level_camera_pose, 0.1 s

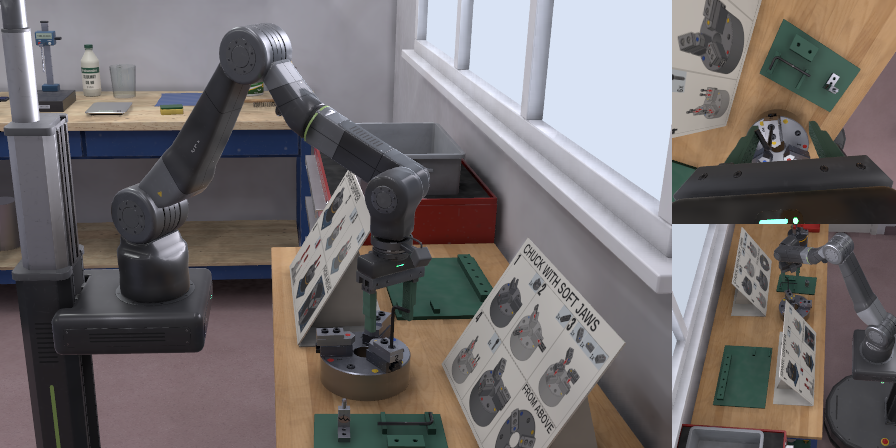R 99 630 1293, 1 100 0, -83 0 -56, 70. Base. Camera 805, 0 33 94, 100 -1 0
R525657573501600500417500444070 B500500500

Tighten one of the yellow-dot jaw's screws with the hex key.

hold
